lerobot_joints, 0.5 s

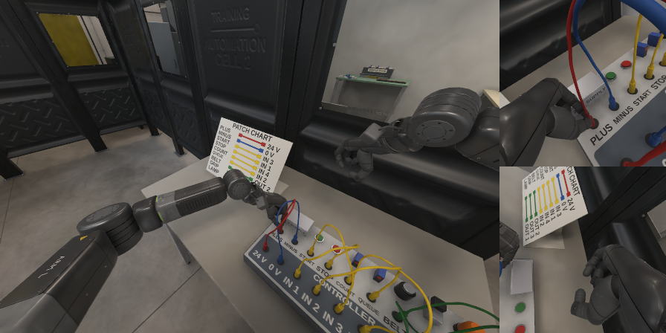R joints 116 67 -93 116 84 -73 38, 460 -269 1093, 0 0 -100, 98 22 0, 12, tips 17 28 107, 18 66 108, 7 44 74, -10 41 66, -22 39 60. L joints 70 19 -77 89 82 -52 10, 439 -104 890, -27 -22 -94, -50 86 -6, 0, tips 16 -40 124, 17 -55 126, 7 -45 63, -10 -43 56, -22 -42 51. Torso joints 283. Base. Head 0 34. Camera 103 -1 1387, 80 0 -60, 0 -100 0
{"right_j1.pos": 116.0, "right_j2.pos": 67.4, "right_j3.pos": -93.2, "right_j4.pos": 115.6, "right_j5.pos": 84.1, "right_j6.pos": -72.8, "right_j7.pos": 37.9, "right_grip.pos": 13, "right_thumb_x.pos": 17.1, "right_thumb_y.pos": 27.6, "right_thumb_z.pos": 106.6, "right_index_x.pos": 17.7, "right_index_y.pos": 66.0, "right_index_z.pos": 107.7, "right_middle_x.pos": 6.5, "right_middle_y.pos": 43.7, "right_middle_z.pos": 73.8, "right_ring_x.pos": -10.0, "right_ring_y.pos": 40.7, "right_ring_z.pos": 66.3, "right_little_x.pos": -21.6, "right_little_y.pos": 38.7, "right_little_z.pos": 59.8, "left_j1.pos": 70.4, "left_j2.pos": 18.7, "left_j3.pos": -77.4, "left_j4.pos": 89.5, "left_j5.pos": 82.3, "left_j6.pos": -51.7, "left_j7.pos": 9.8, "left_grip.pos": 0, "left_thumb_x.pos": 15.8, "left_thumb_y.pos": -40.5, "left_thumb_z.pos": 124.2, "left_index_x.pos": 16.5, "left_index_y.pos": -55.5, "left_index_z.pos": 125.9, "left_middle_x.pos": 6.8, "left_middle_y.pos": -45.3, "left_middle_z.pos": 63.3, "left_ring_x.pos": -10.2, "left_ring_y.pos": -42.9, "left_ring_z.pos": 56.3, "left_little_x.pos": -22.1, "left_little_y.pos": -41.6, "left_little_z.pos": 51.1, "t1.pos": 282.7, "forward.pos": 0.0, "left.pos": 0.0, "turn_left.pos": 0.0, "pan.pos": -0.1, "tilt.pos": 34.5}

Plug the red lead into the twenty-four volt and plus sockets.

{"right_j1.pos": 116.1, "right_j2.pos": 67.4, "right_j3.pos": -93.1, "right_j4.pos": 115.7, "right_j5.pos": 84.1, "right_j6.pos": -72.9, "right_j7.pos": 38.0, "right_grip.pos": 13, "right_thumb_x.pos": 17.2, "right_thumb_y.pos": 27.1, "right_thumb_z.pos": 106.6, "right_index_x.pos": 17.4, "right_index_y.pos": 66.2, "right_index_z.pos": 107.9, "right_middle_x.pos": 6.6, "right_middle_y.pos": 43.7, "right_middle_z.pos": 73.8, "right_ring_x.pos": -10.1, "right_ring_y.pos": 40.7, "right_ring_z.pos": 65.8, "right_little_x.pos": -21.1, "right_little_y.pos": 39.2, "right_little_z.pos": 59.4, "left_j1.pos": 74.3, "left_j2.pos": 19.3, "left_j3.pos": -75.2, "left_j4.pos": 89.7, "left_j5.pos": 85.3, "left_j6.pos": -55.8, "left_j7.pos": 10.3, "left_grip.pos": 14, "left_thumb_x.pos": 15.1, "left_thumb_y.pos": -25.9, "left_thumb_z.pos": 124.4, "left_index_x.pos": 14.6, "left_index_y.pos": -66.6, "left_index_z.pos": 124.8, "left_middle_x.pos": 5.8, "left_middle_y.pos": -44.0, "left_middle_z.pos": 73.2, "left_ring_x.pos": -10.1, "left_ring_y.pos": -39.5, "left_ring_z.pos": 64.2, "left_little_x.pos": -21.4, "left_little_y.pos": -39.6, "left_little_z.pos": 58.5, "t1.pos": 282.8, "forward.pos": 0.0, "left.pos": 0.1, "turn_left.pos": 0.0, "pan.pos": -0.2, "tilt.pos": 34.5}
